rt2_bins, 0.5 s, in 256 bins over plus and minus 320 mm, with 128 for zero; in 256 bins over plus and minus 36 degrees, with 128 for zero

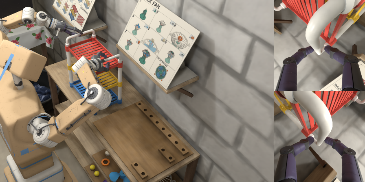R 513 6 379, 76 48 -44, -4 70 71, 23, tips 0 -20 145, 0 20 146. L 512 314 377, 77 -47 -43, 1 69 -73, 24, tips 0 20 146, 0 -20 146. Base. Camera -234 -1277 1528, 44 59 -68, 82 -57 4

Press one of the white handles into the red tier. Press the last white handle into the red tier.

0 126 127 130 128 128 128 194 128 128 128 128 128 128 126 129 130 128 128 128 194 128 128 128 128 128 128 128 128 128
